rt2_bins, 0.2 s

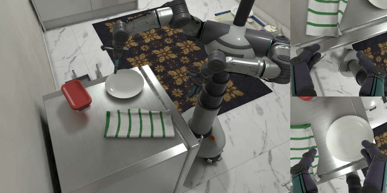R 324 -453 188, 9 -19 -98, -91 -41 0, 69, tips 0 -41 96, 8 40 97, -8 40 97. L 334 -126 170, 18 -43 -89, -93 -38 -1, 56, tips 0 34 96, 8 -33 97, -8 -33 97. Camera 934 -80 860, -58 -22 -79, -36 93 0

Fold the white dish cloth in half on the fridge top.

0 128 128 128 128 128 128 41 128 128 128 128 128 128 128 128 128 119 144 136 143 134 130 42 128 130 128 128 126 128 128 126 128
